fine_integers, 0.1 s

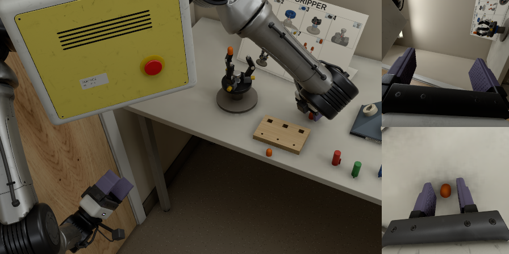R 152 -603 28, 8 -27 -96, -96 -29 0, 38. L -28 69 208, 38 -84 37, 37 -23 -90, 94. Base. Camera -722 17 1100, 66 -15 -73, -31 -95 -9
15207,-60308,2817,23699,-17613,3352,3818,-2831,6880,20828,-1358,15004,-21056,9400,0,0,0

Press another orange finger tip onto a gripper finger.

15391,-60564,2016,23699,-17611,3369,2718,-2819,6902,20825,-1355,15003,-21057,9400,-5,13,0
